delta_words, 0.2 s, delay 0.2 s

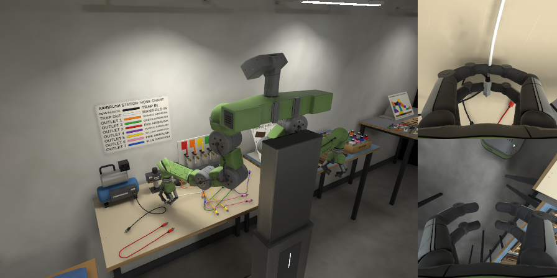R 715 783 1270, 0 100 0, -80 0 60, 25, tips 19 -21 131, 18 21 131, -18 21 131, -18 -21 131. L -266 936 1247, 0 100 0, 81 0 -59, 0, tips 18 6 129, 18 -4 129, -18 -11 128, -18 11 129. Base. Camera 982, -1 39 92, 100 3 0

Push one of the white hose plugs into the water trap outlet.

R right 0 tipaway 0 close 1t500500500i500500500m500500500r500501500 L left 39 up 46 near 21 tipaway 0t500486489i500523481m500523485r500476483 B500500500
